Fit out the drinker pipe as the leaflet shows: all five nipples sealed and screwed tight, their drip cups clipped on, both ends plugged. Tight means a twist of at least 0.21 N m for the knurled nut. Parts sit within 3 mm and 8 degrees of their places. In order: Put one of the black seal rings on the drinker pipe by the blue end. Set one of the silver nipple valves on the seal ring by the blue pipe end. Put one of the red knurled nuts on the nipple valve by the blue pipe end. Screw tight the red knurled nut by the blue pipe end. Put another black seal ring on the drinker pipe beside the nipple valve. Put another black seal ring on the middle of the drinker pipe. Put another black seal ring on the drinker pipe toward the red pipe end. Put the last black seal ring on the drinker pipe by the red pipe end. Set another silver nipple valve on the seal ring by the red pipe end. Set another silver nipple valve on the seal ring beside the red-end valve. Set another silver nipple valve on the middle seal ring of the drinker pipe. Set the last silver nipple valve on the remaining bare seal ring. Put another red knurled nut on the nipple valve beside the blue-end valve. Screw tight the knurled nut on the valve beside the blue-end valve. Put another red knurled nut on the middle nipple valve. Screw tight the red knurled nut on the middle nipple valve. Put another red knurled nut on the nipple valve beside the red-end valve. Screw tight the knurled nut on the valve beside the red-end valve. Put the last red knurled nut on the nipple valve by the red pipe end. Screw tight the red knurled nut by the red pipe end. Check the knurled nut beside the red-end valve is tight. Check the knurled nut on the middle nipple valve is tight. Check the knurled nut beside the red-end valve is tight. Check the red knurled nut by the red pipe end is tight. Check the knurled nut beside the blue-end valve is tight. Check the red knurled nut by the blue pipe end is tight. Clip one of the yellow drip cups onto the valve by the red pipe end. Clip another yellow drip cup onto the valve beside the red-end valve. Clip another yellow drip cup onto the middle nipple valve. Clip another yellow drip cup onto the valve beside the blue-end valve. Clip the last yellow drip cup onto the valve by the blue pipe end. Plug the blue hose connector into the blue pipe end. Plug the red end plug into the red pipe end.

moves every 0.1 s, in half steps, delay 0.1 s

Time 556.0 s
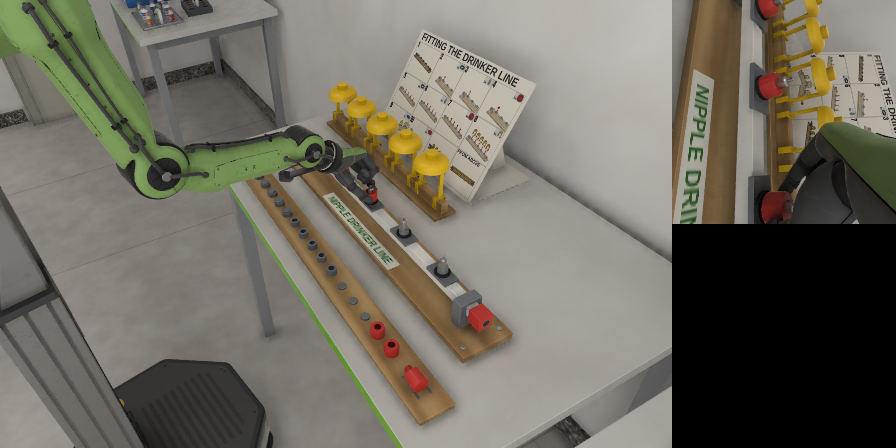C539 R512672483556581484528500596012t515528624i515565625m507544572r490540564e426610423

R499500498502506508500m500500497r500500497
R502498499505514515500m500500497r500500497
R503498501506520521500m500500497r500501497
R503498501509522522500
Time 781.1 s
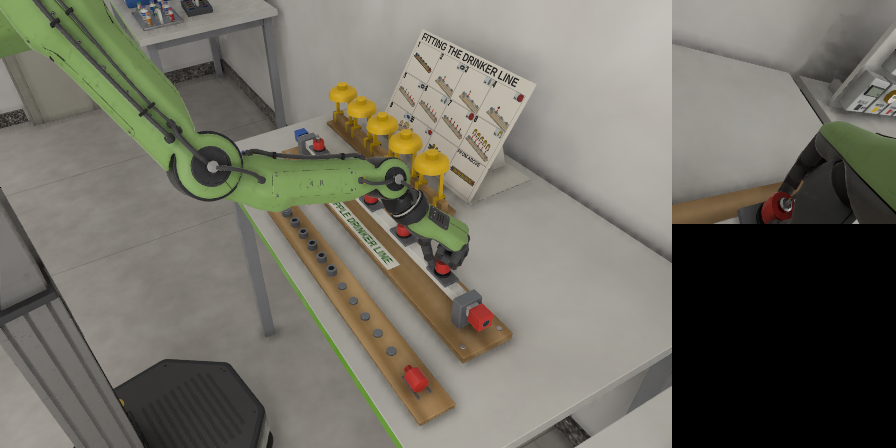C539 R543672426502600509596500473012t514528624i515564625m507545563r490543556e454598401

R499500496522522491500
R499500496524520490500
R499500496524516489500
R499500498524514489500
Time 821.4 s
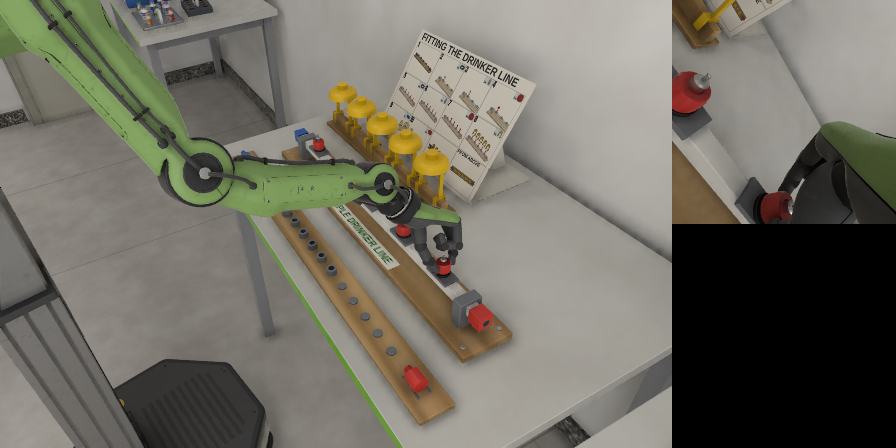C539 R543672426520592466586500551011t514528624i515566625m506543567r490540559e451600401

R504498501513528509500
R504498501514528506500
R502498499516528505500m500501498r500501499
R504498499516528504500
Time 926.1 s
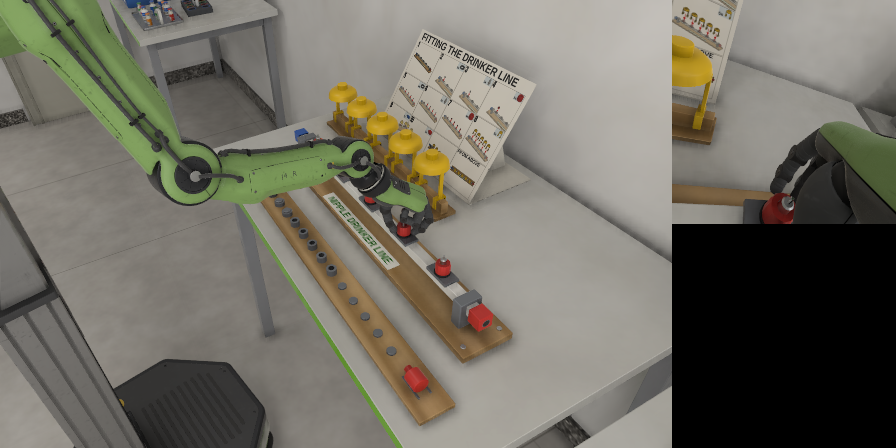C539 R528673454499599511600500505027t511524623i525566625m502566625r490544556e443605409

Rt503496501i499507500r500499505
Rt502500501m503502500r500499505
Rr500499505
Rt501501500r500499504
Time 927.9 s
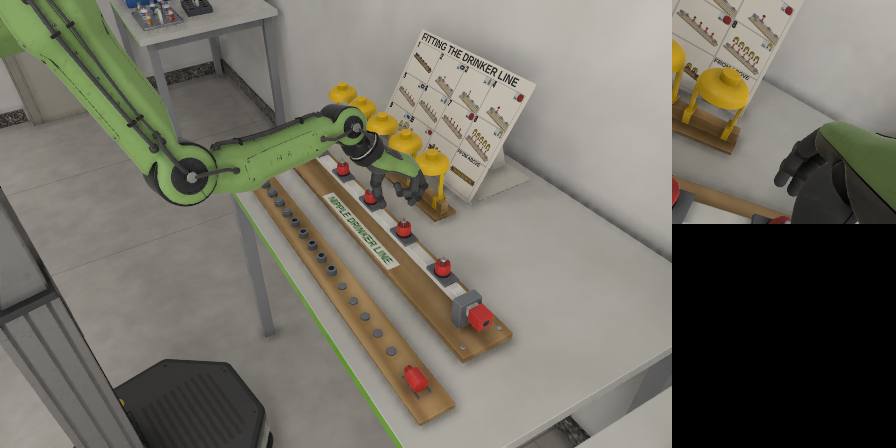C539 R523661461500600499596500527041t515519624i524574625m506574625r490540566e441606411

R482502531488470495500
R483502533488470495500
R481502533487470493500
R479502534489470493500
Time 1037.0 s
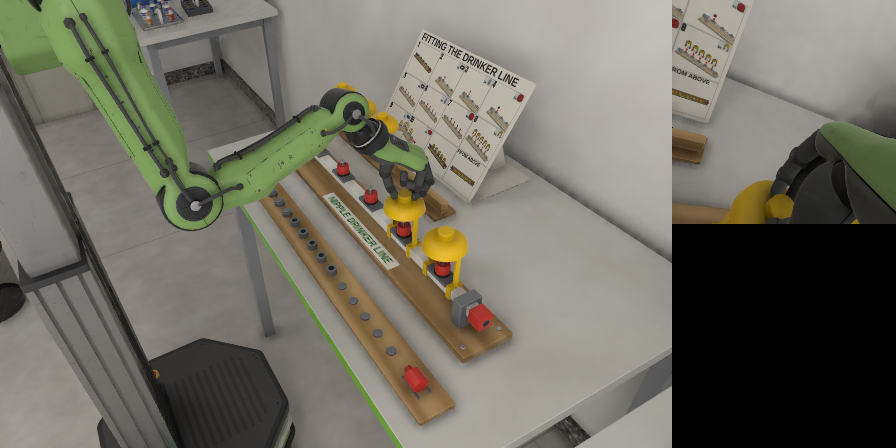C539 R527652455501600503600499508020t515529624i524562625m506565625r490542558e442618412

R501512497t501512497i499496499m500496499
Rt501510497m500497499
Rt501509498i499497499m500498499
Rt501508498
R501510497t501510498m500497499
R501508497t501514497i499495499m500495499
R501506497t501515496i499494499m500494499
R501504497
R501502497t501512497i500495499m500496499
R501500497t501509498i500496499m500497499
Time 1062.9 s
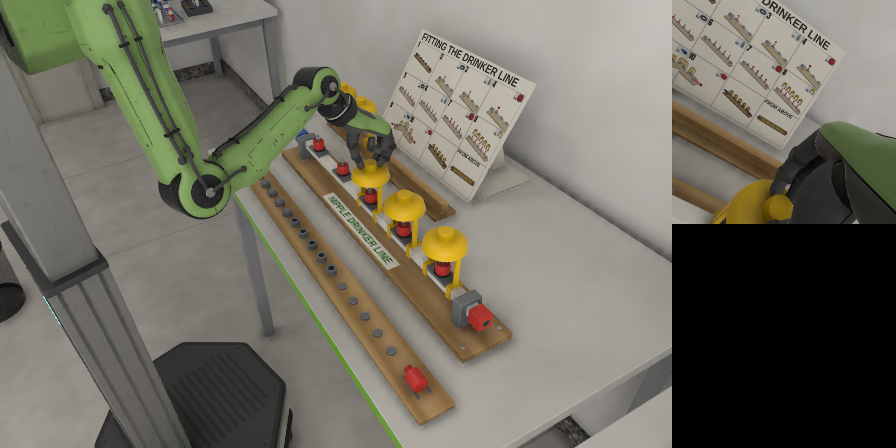C539 R512652483500600500593500538023t515527624i524564625m506565625r490543556e442619420

Rt500496500i500504500m500504500
Rt500491500i500512500m500509500r500498504
Rr500499505
Rt500495500i500507500m501506500r500499505
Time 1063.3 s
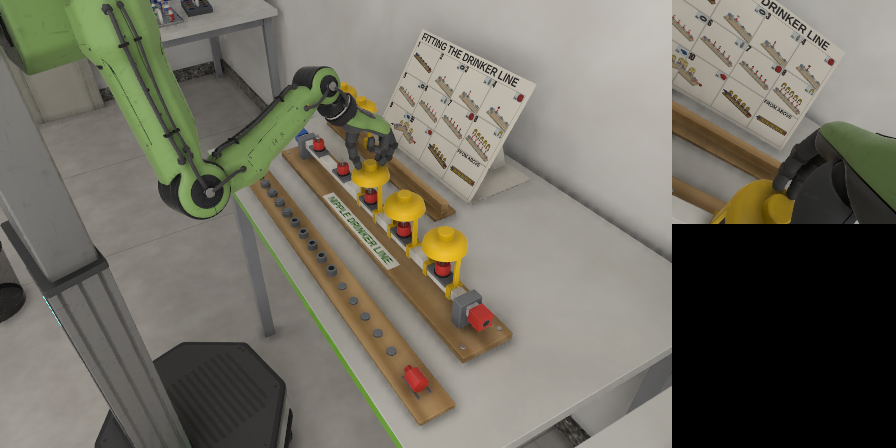C539 R512652483500600500593500538037t515520624i524573625m506573625r490542558e442619420

Rr500499506
Rr500499505
Rr500499504
hold
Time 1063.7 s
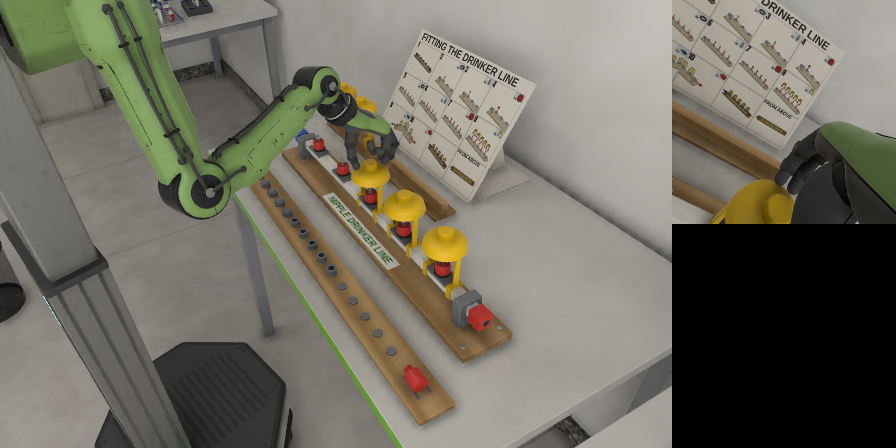C539 R512652483500600500593500538044t515517624i524577625m507576625r490541565e442619420

hold
R501488502500502500500
R501476502
R500466500500504500500
R499464498502506499500
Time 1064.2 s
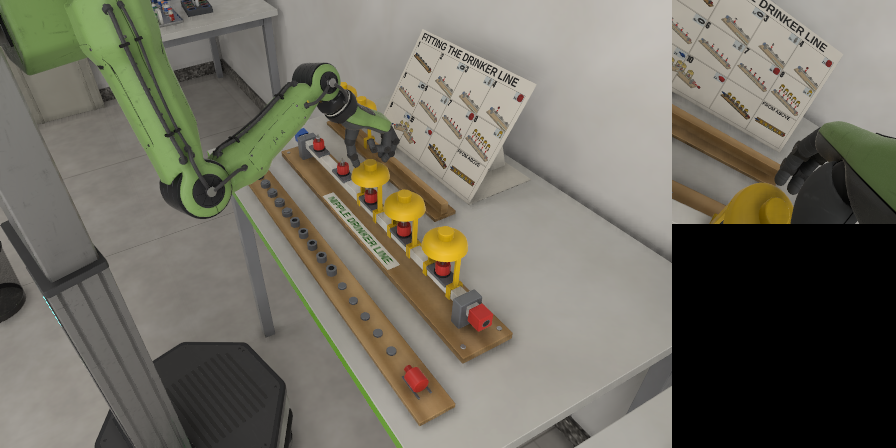C539 R512649483500600500593500537044t515517624i524577625m507576625r490540566e442619420

R499468498
R499476498500504500500
R500486500
hold
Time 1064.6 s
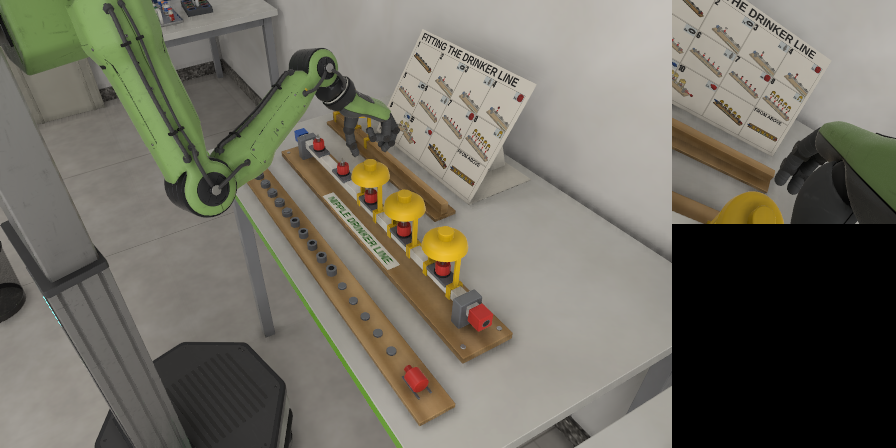C539 R512643483500600501594500534044t515517624i524577625m507576625r490540566e444619420

hold
hold
B500500502
B500500510
B500500523
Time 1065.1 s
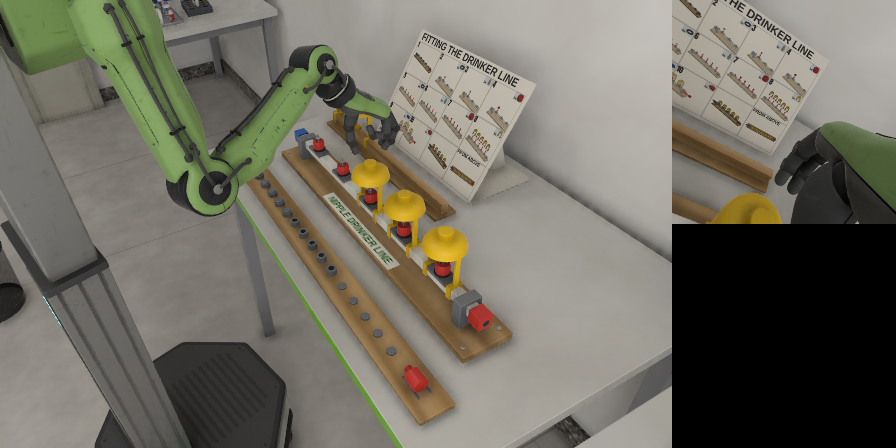C539 R512642483500600501594500533044t515517624i524577625m507576625r490540566e445619421

R499500503 B500500538
B500500549
R499500504 B500500559
R499500503500500500500 B500500567
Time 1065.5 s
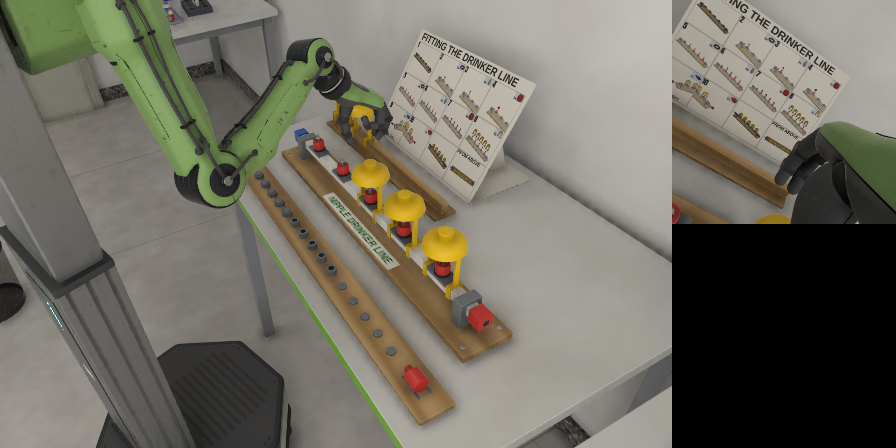C539 R508642495500600501591500542044t515517624i524577625m507576625r490540566e447619427

B500500574
B500500578
B500500581
B500500582
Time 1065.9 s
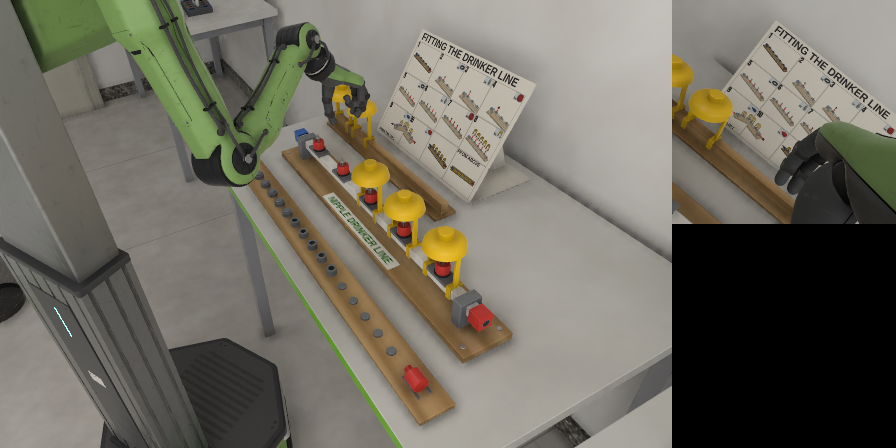C539 R497642520499600501580500560044t515517624i524577625m507576625r490540566e451619441

B500500580
B500500576
B500500571
B500500563
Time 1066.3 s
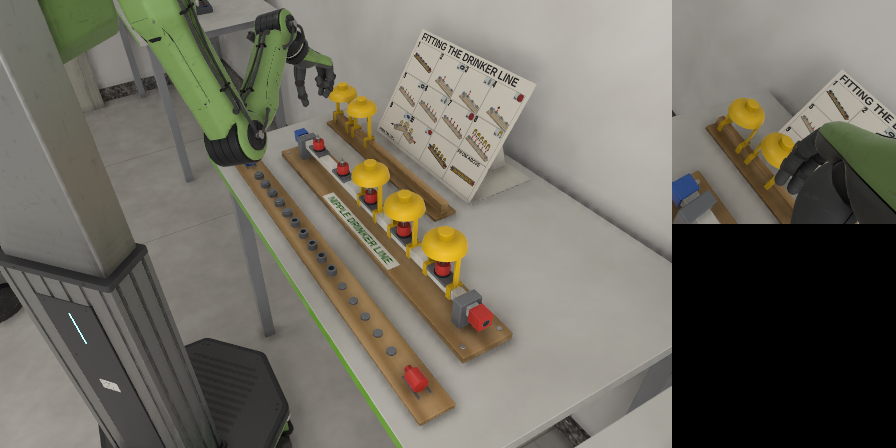C539 R479642544499600500565500576044t515517624i524577625m507576625r490540566e453619457

B500500552
B500500542
B500500530
R502500499 B500500517
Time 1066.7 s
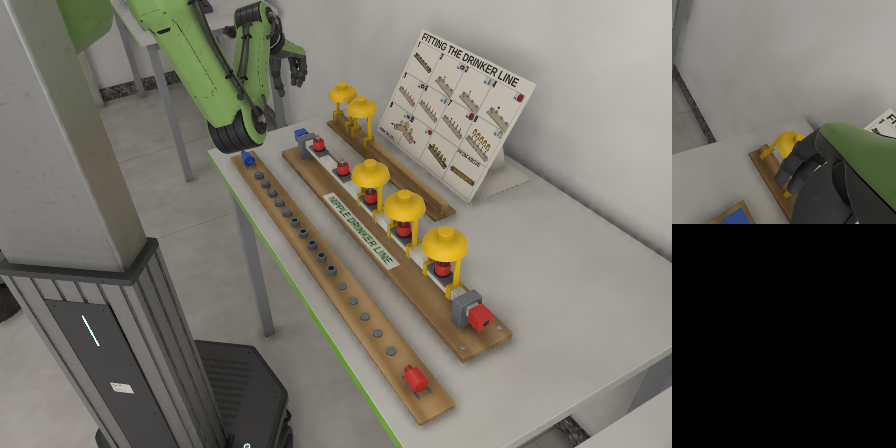C539 R464642558499600500552500586044t515517624i524577625m507576625r490540566e451619468

hold
R501500497
hold
hold
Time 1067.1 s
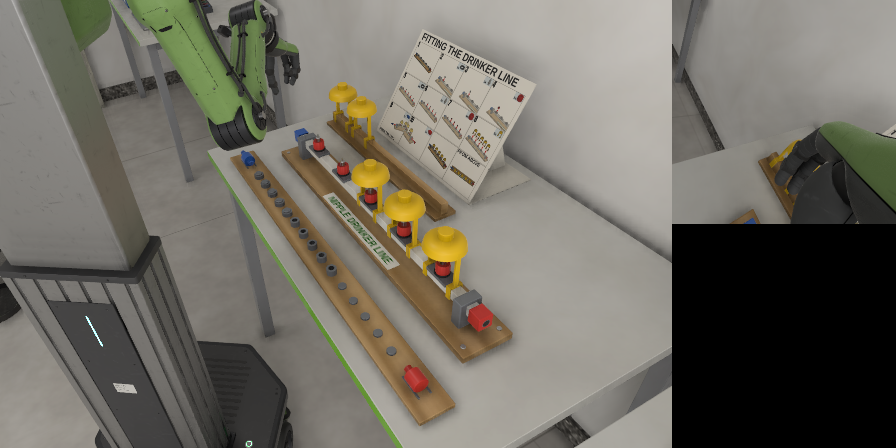C539 R461643561500600500549500587044t515517624i524577625m507576625r490540566e451619470

hold
R514502506500506500500
R532506509500512500500
R550508514500520500500
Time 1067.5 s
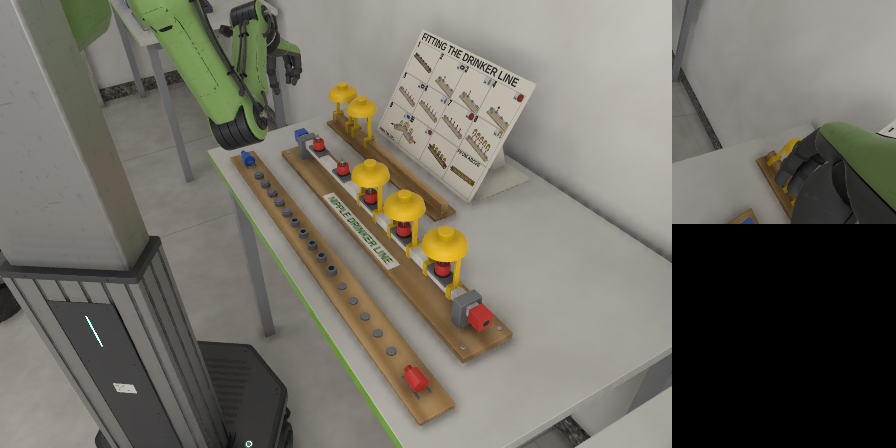C539 R462643561499600500552500586044t515517624i524577625m507576625r490540566e452618470

R564510516500524500500
R577512520500528500500
R586514522500530500500
R591516522500532500500
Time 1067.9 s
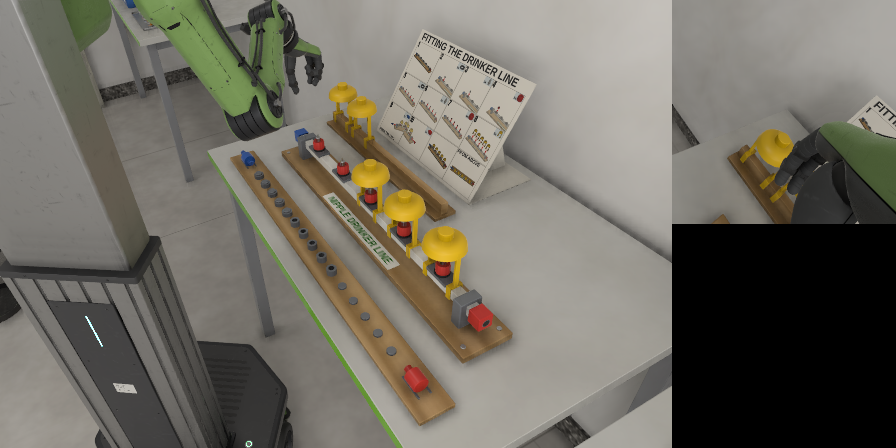C539 R476645565499600500566500575044t515517624i524577625m507576625r490540566e459616473

R593516522500530500500
R591514522500528500500
R590512520499526498500
R583512518501522497500
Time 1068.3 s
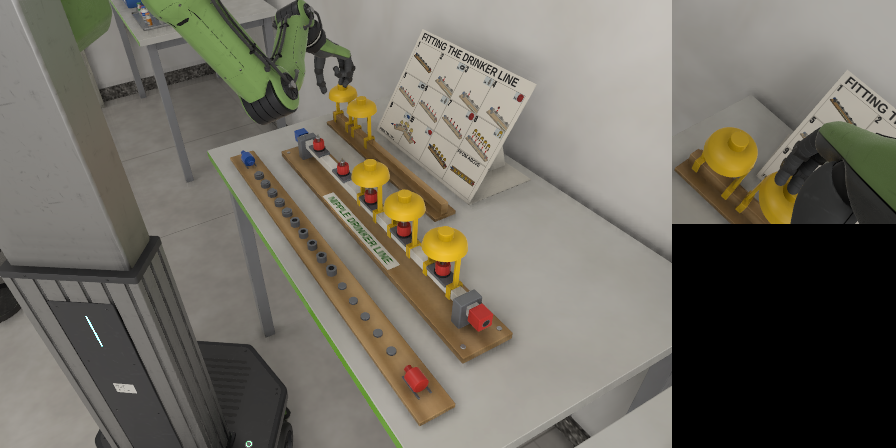C539 R494649570499600500580501560044t515517624i524577625m507576625r490540566e466611481

R572516516502516499500
R552524511502510499500
R532528509500502500500
R516526504
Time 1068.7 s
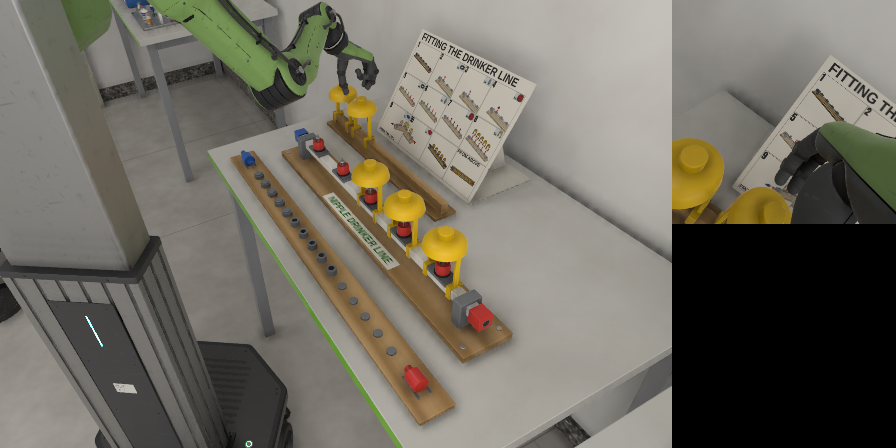C539 R507653573499600501586500551044t515517624i524577625m507576625r490540566e470607487

R507520502500496500500
hold
R501504497
hold
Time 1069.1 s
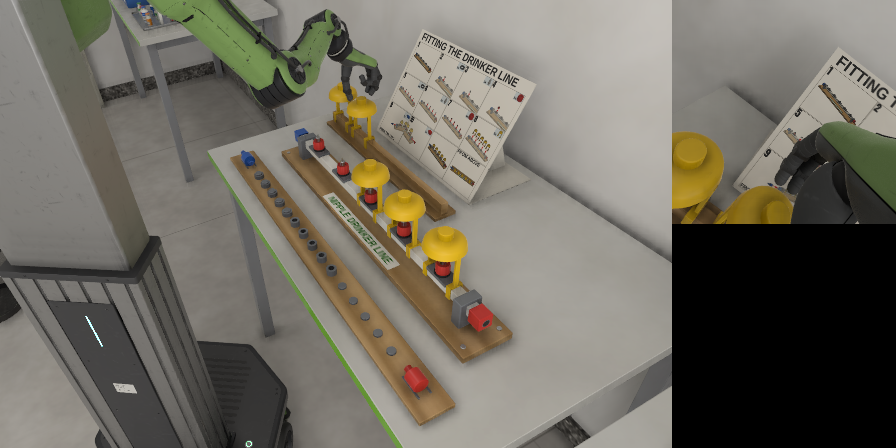C539 R508657573499600500585500553044t515517624i524577625m507576625r490540566e470607488

hold
R501504497
R503510495
R503516495
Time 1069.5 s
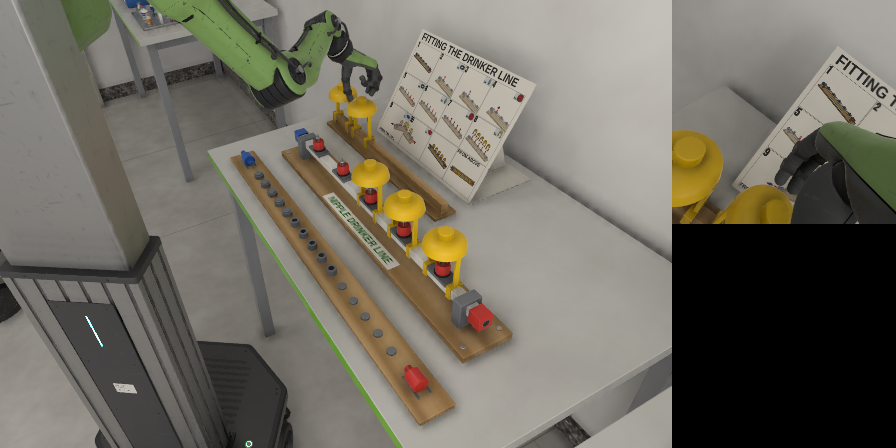C539 R509658573500600500585500553044t515517624i524577625m507576625r490540566e470607488

R501516497500498500500
hold
hold
R500500500
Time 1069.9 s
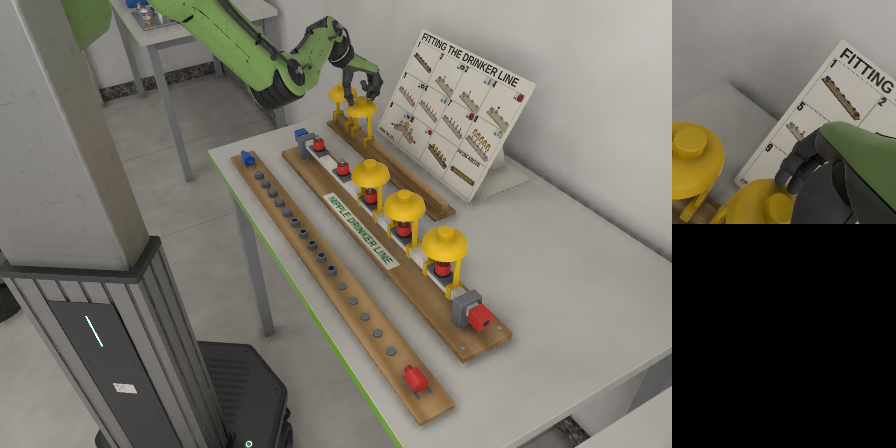C539 R509660572499600500585500553044t515517624i524577625m507576625r490540566e469607487

hold
Rt500505500i500496500m500496500
Ri500495500m500495500
Rt500505500i500495500m500495500
Rt500505500i500495500m500495500
Rt500504500i500495500m500495500
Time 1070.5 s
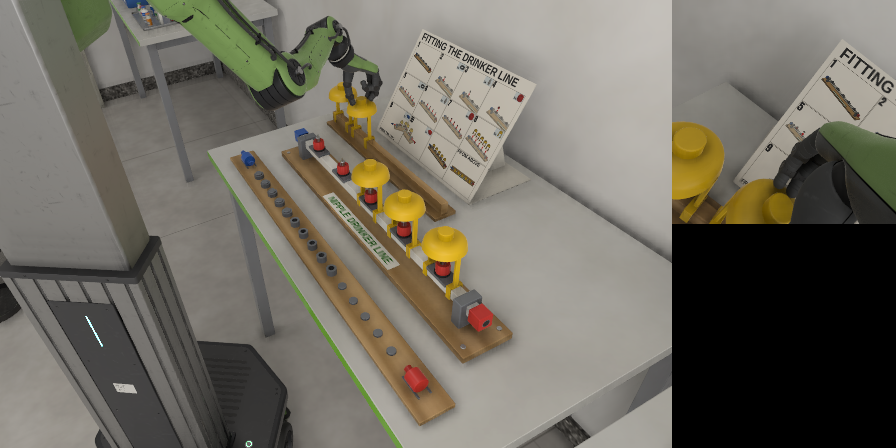C539 R509660572499600500585500553035t515522625i524572625m507572625r490540566e469607487

Rt500504500i500495500m500495500
Rt500505500i500495500m500495500
Rt500505500i500495500m500495500
R498500501t500501500i500495500m500499500
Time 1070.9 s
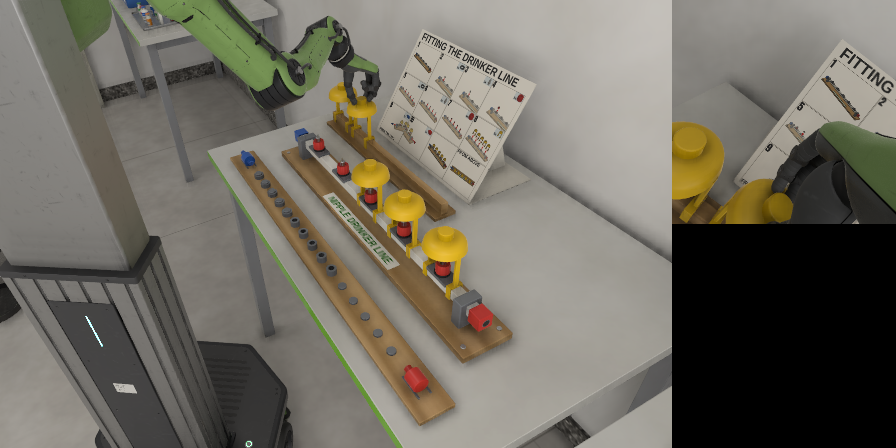C539 R509660572500600500585500553024t515527625i524566625m507566625r490540566e469607487

Rt500504499i500499499m500498499
Rt501510497i499497499m500496498r500500498
Rt501515496i499496498m499494498r500500497
Rt501513497i499494499r500500497
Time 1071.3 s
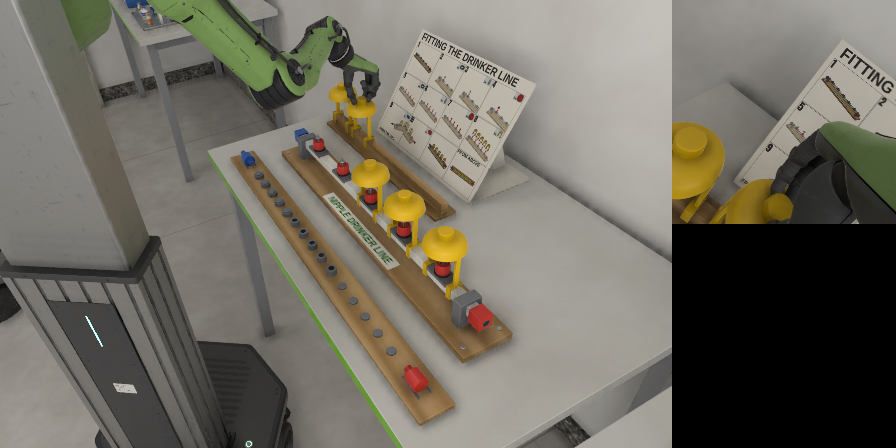C539 R509660572499600500585500553022t515528625i524564625m507565625r490540565e469607487

Ri499493498m500493498r500500497
Rt501512497r500500497
Rt501513496r500500497
hold
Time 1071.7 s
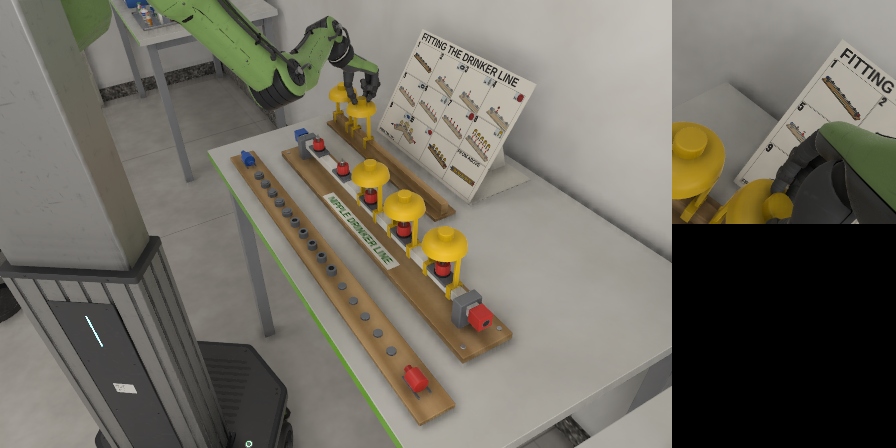C539 R509660572499600500585500553020t515528624i524564625m506564626r490540561e469607487

Rt501514496m499493497r500501497
hold
Ri499493498r500501498
Rr500501498
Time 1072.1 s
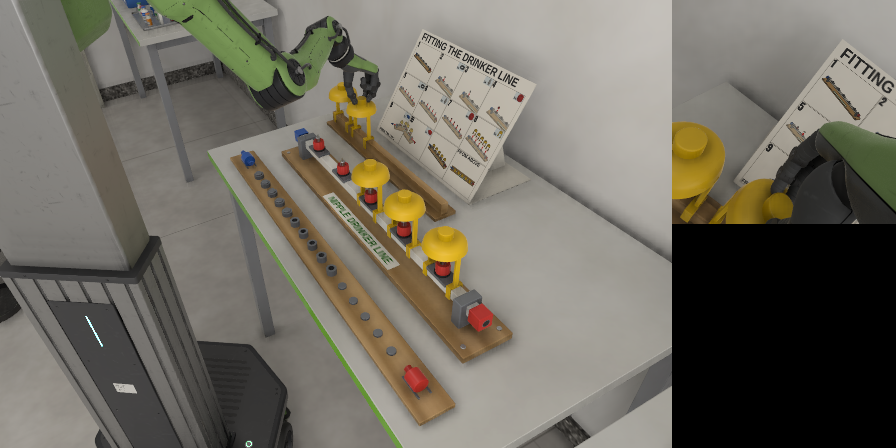C539 R509660572499600500585500553020t515529624i524564625m506564625r490541557e469607487

hold
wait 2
R499492503
R497486503
R497478503497500499500
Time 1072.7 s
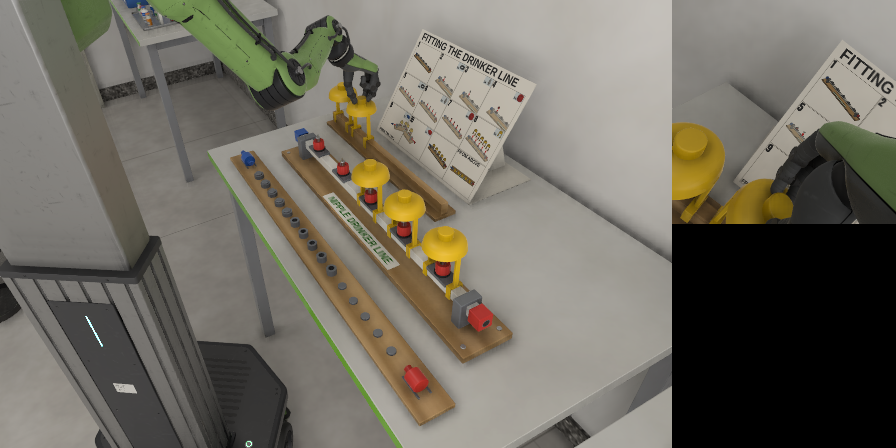C539 R509659573500600500585500553020t515529624i524564625m506564625r490542556e469607487

R497476503
R499470504497500499500
R499466504497500499500
R499460503497504499500
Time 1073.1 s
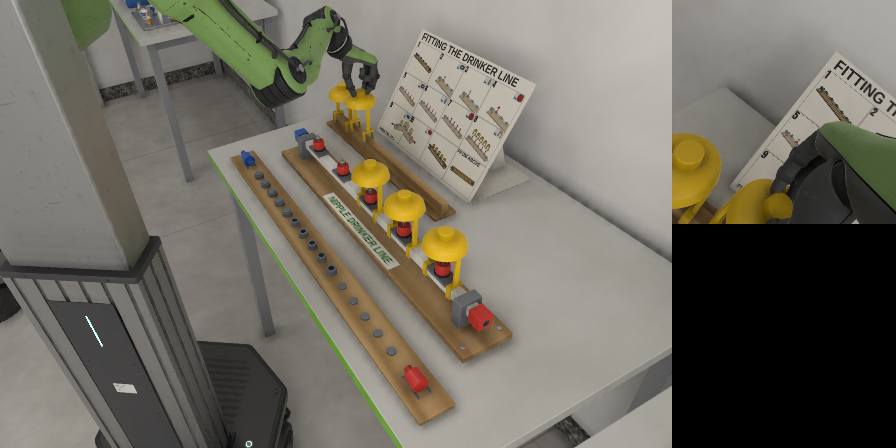C539 R508654573501600499585500553020t515529624i524564625m506564625r490542556e470607488

R498458501500506500500
R499454498502510499500
R501450496503514501500
R500444494503518501500
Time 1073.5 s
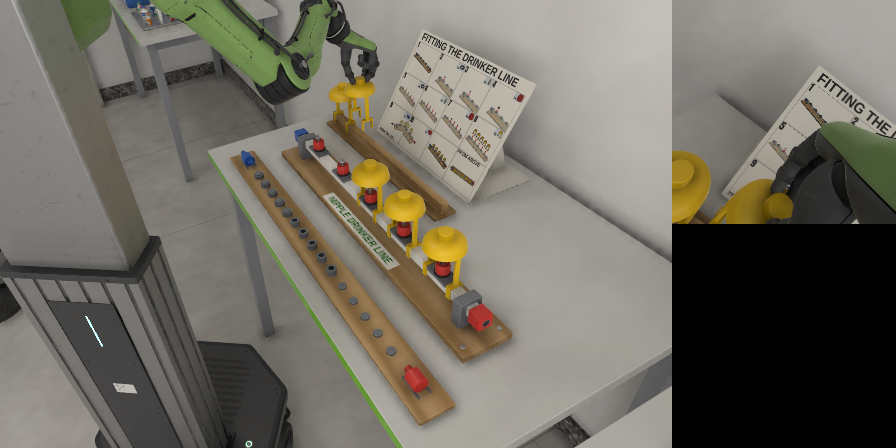C539 R508645573501600499587500549020t515529624i524564625m506564625r490542556e472605489

R500440494503518501500
R501436496503518501500
R499432496503516501500
R487434491500510500500
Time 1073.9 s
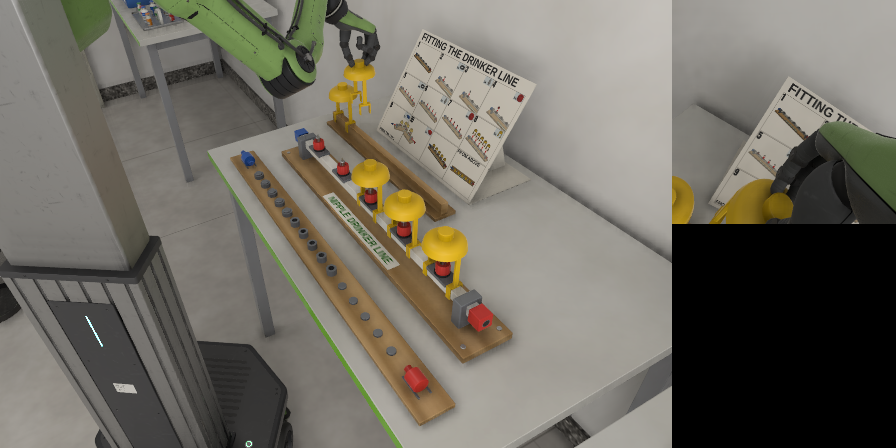C539 R508633572500600501593500537020t515529624i524564625m506564625r490542556e474603491

R470440484500504500500
R448462474500496500500
R433482466500490500500
R427496462498484501500
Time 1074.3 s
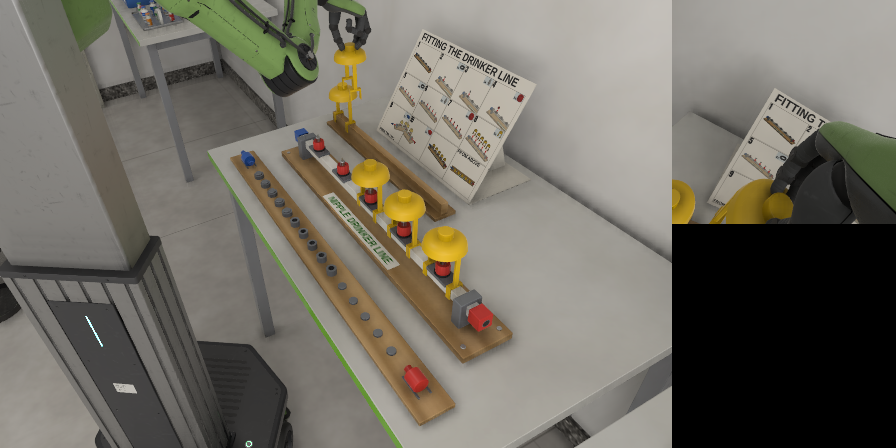C539 R501623568500600502593499536020t515529624i524564625m506564625r490542556e475602491

R430500463498482501500
R432502469498480501500
R435500472500480500500
R439500473500478500500
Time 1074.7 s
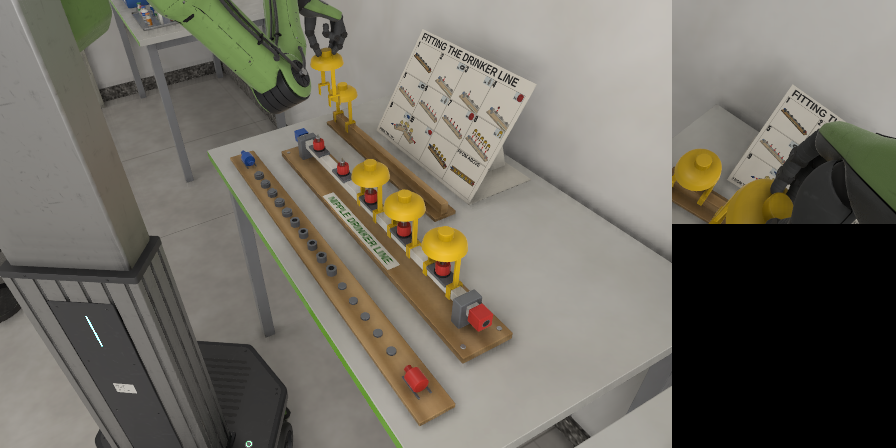C539 R487622561500600501588499548020t515529624i524564625m506564625r490542556e472607483

R443500472500480500500t500514496r500501500
R448500474498480501500
R454500479498482501500
R459500483500482500500
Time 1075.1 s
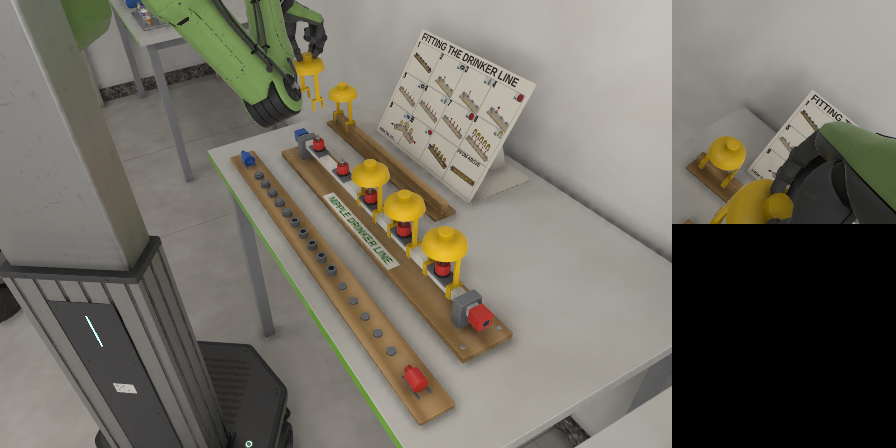C539 R476622555500600501580499560020t515529624i524564625m506564625r490543556e468611477

R464500484500484500500
R469500487500486500500
R473500487498488501500
R478502490500490500500
